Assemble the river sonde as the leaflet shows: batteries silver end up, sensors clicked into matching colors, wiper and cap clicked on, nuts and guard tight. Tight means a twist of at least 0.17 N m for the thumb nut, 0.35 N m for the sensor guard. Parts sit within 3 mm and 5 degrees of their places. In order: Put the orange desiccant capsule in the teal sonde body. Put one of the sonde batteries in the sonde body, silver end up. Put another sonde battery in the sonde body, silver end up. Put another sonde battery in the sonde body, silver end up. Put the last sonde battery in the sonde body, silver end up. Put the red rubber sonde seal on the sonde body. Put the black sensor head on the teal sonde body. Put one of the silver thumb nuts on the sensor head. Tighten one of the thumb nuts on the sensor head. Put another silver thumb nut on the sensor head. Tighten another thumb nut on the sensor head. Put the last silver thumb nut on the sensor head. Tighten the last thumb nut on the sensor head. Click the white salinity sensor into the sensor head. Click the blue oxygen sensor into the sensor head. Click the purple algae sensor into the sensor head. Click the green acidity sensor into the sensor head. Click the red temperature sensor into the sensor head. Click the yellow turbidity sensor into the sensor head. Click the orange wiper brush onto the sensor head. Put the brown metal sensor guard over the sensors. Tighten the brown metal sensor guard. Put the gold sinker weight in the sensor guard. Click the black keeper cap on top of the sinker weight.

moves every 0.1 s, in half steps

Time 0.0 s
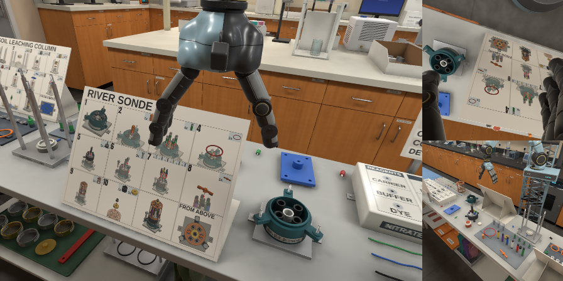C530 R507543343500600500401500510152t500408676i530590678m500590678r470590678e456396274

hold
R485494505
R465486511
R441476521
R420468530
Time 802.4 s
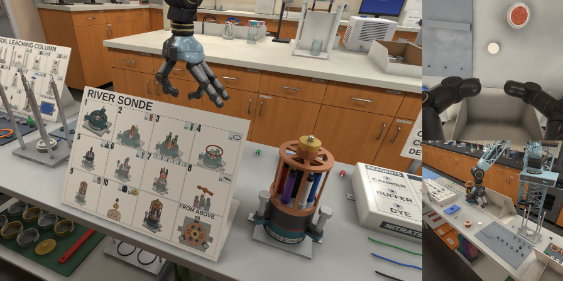C530 R483564432500600500594500467030t500472658i530625657m500526660r470625657e423418368

R402528533500502500500
R400528532
R400528532500502500500
R400528532
R400528532500502500500
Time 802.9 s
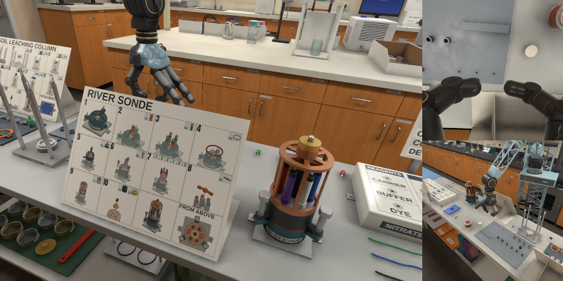C530 R457572440501600500594499466030t500472658i530625657m500526660r470625657e408421373

R403526531
R404526534502502501500
R404528534501504503500
R402530533
R401528530500502500500
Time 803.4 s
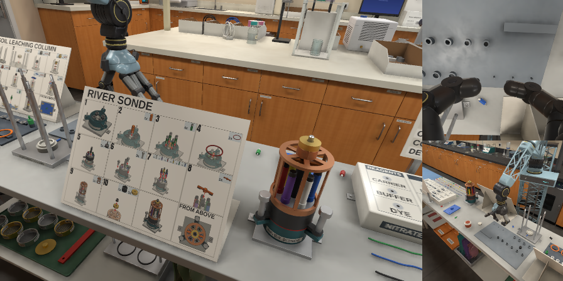C530 R431579449500600500593500463030t500472658i530625657m500526660r470625657e394427378

R400526532
R400528532500502500500
R403530531
R405530530502502501500
R410530530
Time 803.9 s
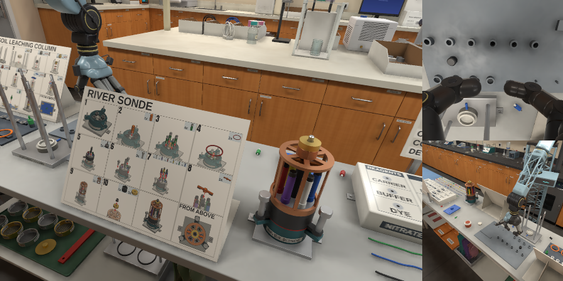C530 R405587457500600500592500461030t500472658i530625657m500526660r470625657e379434381

R421532528
R432536524
R445538518
R454540516
R469538511
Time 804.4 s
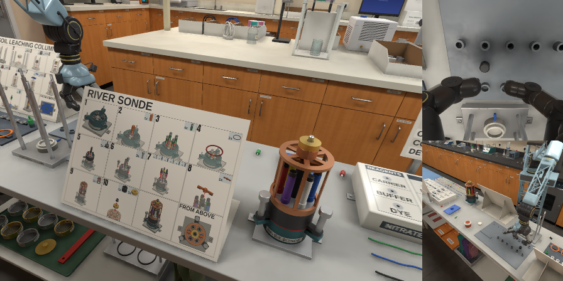C530 R389595463500600500592500461030t500472658i530625657m500526660r470625657e369444384

R482536506
R495532502
R500528500
R500522500
R498514499
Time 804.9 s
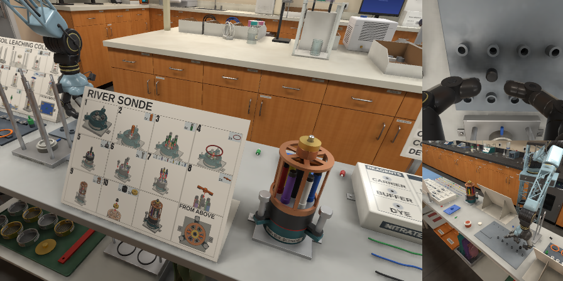C530 R386604464500600500592500461030t500472658i530625657m500526660r470625657e368450387

hold
R500502500
hold
hold
R500502500
R500506500
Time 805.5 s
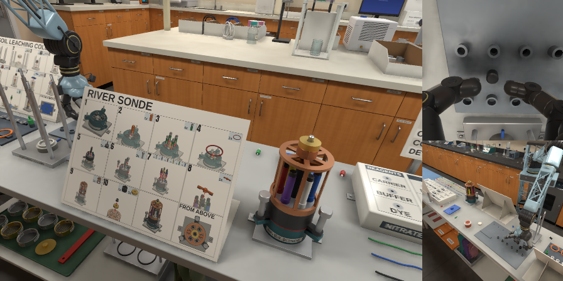C530 R386606464500600500592500461030t500472658i530625657m500526660r470625657e369451388

R500510500
R500512500
R500510500
R502510501
R502510501
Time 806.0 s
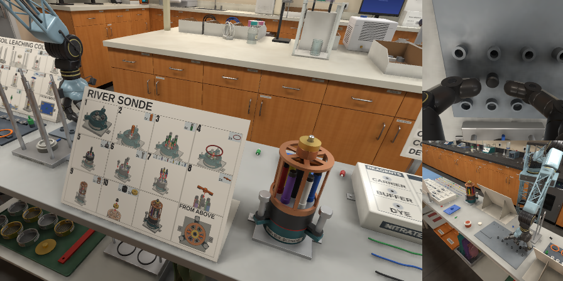C530 R386609464500600500592500461030t500472658i530625657m500526660r470625657e369453389

R503512499
R501512498
R501510498
R502508501
R502508501
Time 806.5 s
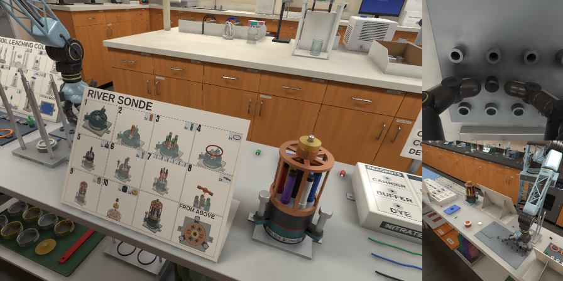C530 R386611464500600500592500461030t500472658i530625657m500526660r470625657e369455390

hold
R500504500
R500504500
R500506500
R500500500
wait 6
Rt500503500m500497500
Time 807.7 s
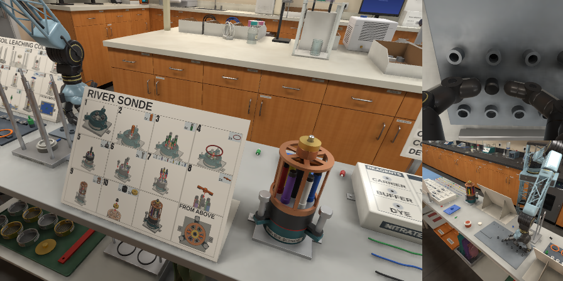C530 R386612464500600500592500461030t500472658i530625657m500526660r470625657e369455390

Rt500504500m500496500
R501502498t500504500m500496500
Rt500504500m500496500
Rm500496500
R500502500t500503500m500496500
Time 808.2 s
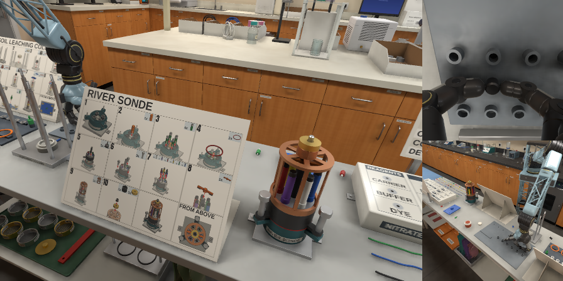C530 R386612464500600500592500461019t500477658i530625657m500520660r470625657e369455390

Rt500503500m500496500
Rt500499500m500500501
Rt500500499i500499501m500498499r500498502
Rt500502499i500494505m500495498r500494505
Rt500502499i500491507r500492506
R500500500t500503498i500492506m500494497r500492506
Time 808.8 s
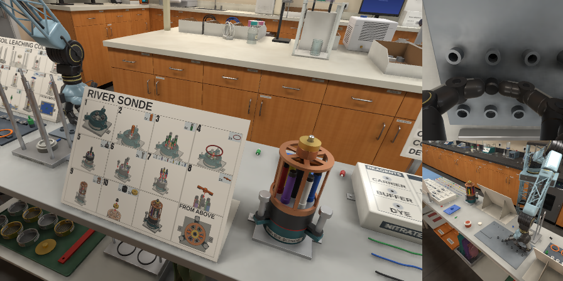C530 R386612464500600500592500461016t500478657i530620661m500517659r470620661e369456390

R500496500t500504498i500492506m500494497r500492506
R497490501t500505498i500492506m500493497r500492506
R497486501i500492506r500492506
R500482500i500492505r500492505
R502482501t500505499i500492505m500492497r500492505
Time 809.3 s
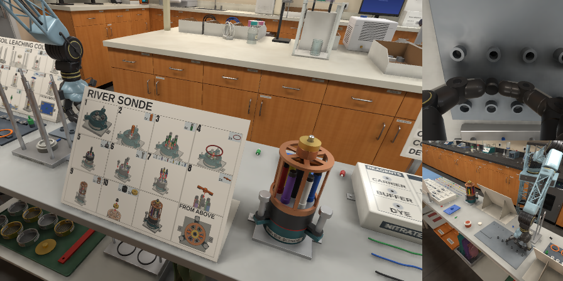C530 R386610464500600500592500461015t500479657i530610668m500517659r470610668e369454389

R502482501i500492505r500492505
R500482500i500492505r500492505
R500484500i500493504r500492504
R500486500
hold
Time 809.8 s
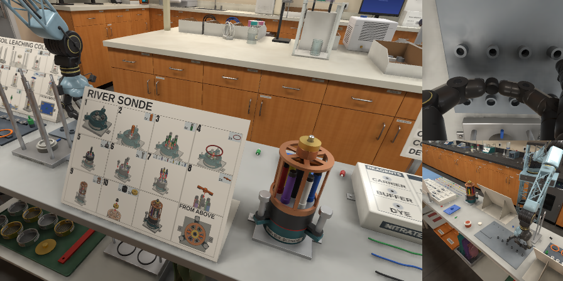C530 R386605464500600500592500461015t500479657i530599675m500517660r470598675e369451388

Rr500497501
hold
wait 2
R501490498
R503480499
R504470500
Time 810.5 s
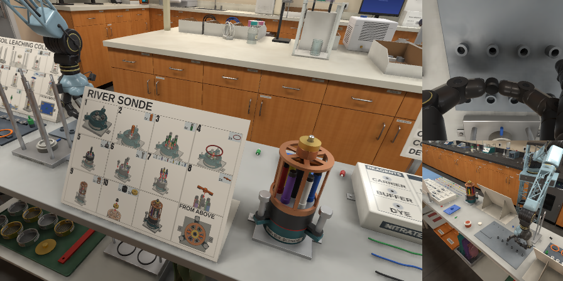C530 R386603464500600500592500461015t500479657i530598675m500517660r470595676e369449387

R504466500
R506462500
R507460499
R507460499
R507462499
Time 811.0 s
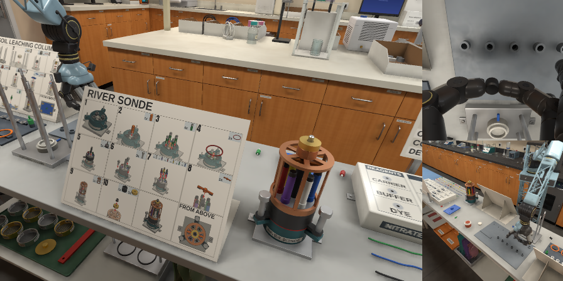C530 R388595464500600501592500461015t500479657i530598675m500517660r470595676e369442383

R504472500
R503480499
R501490498
hold
hold
hold
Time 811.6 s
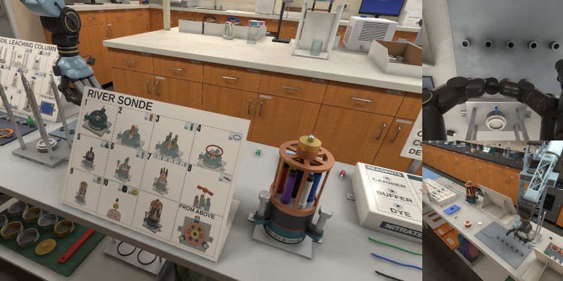C530 R388589464500600500592500461015t500479657i530598675m500517660r470595676e370440382

R518494494498496499500
R535490489500492500500
R557484483500488500500
R568480476500484500500
R575476477500482500500
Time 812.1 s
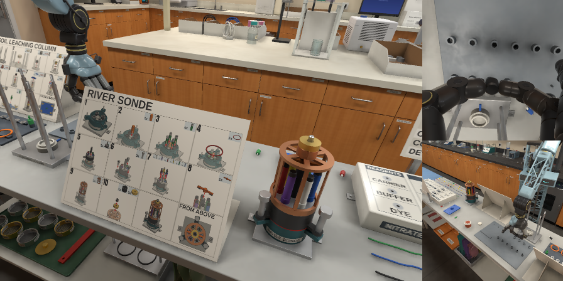C530 R399586460500600500595500469015t500479657i530598675m500517660r470595676e376435381

R574478474499484502500
R573476476499484502500
R571478475498482499500
R573476476498482499500
R574478472498482499500
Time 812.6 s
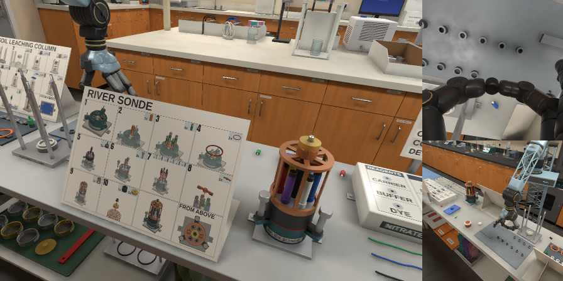C530 R418580454500600500599500485015t500479657i530598675m500517660r470595676e390428378

R575476475500482500500
R574478474500484500500
R573478476500484500500
R573478476498482499500
R575478475498482499500
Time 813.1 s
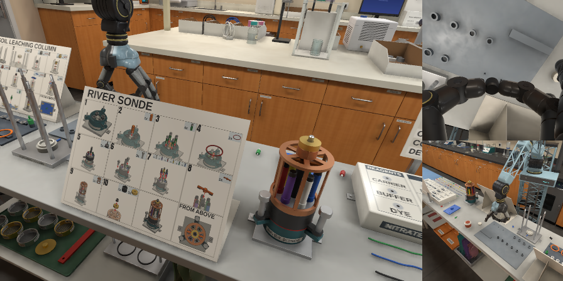C530 R437574447500600500600500501015t500479657i530598675m500517660r470595676e403422374

R575476475500484500500
R574478472500484500500
R574478474500482500500
R573478476500482500500
R574478474498482499500
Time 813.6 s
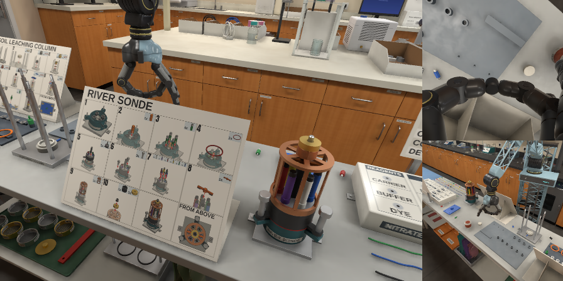C530 R457569441500600500599500517015t500479657i530598675m500517660r470595676e415418369

R574480474498482499500
R571478475500484500500
R574478474500484500500
R574478474500482500500
R573478476500482500500
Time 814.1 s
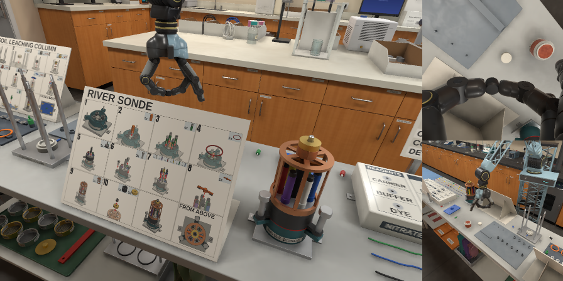C530 R474563435500600500595500531015t500479657i530598675m500517660r470595676e427415364

R573476476500482500500
R572476473500482500500
R572478473500484500500
R572480472500484500500
R571480469498482499500
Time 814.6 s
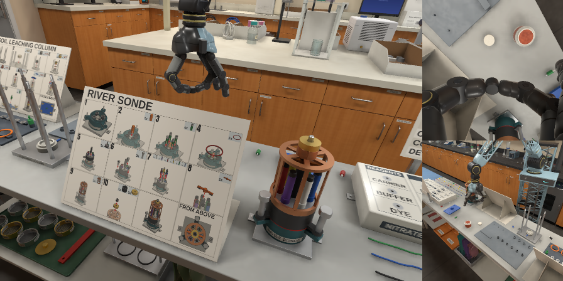C530 R495557427500600500588500548015t500479657i530598675m500517660r470595676e438414358

R568480466498482499500
R561482467500482500500
R538488477
R515496491500496500500
hold
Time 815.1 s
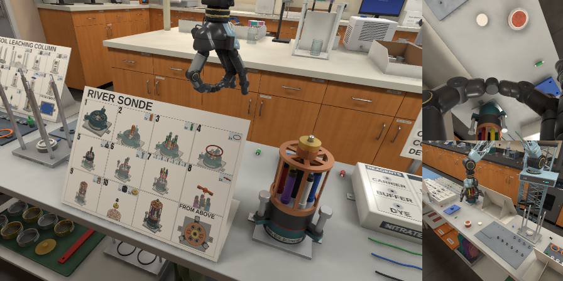C530 R507554421500600500582500558015t500479657i530598675m500517660r470595676e445413354

hold
R527492483500492500500
R551484465500484500500
R563480453500482500500
R560482454500482500500
